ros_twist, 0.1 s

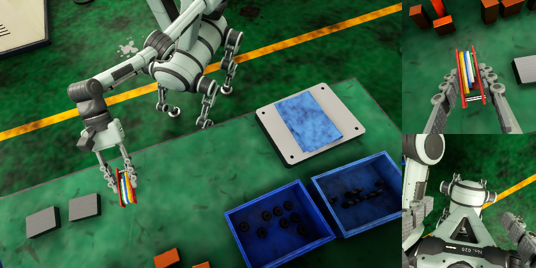R 333 28 1087, 0 0 -100, 0 -100 0, 116. L 855 301 949, 51 47 -72, 67 -74 0, 35. Camera 897 611 1544, -37 -28 -89, -44 89 -9

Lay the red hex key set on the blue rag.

right_twist: {linear: {x: 0.000, y: 0.000, z: 0.000}, angular: {x: 0.00, y: 0.00, z: 0.00}}
right_gripper: {position: 0.116}
left_twist: {linear: {x: -0.128, y: 0.129, z: 0.072}, angular: {x: -0.02, y: -0.02, z: 0.07}}
left_gripper: {position: 0.026}
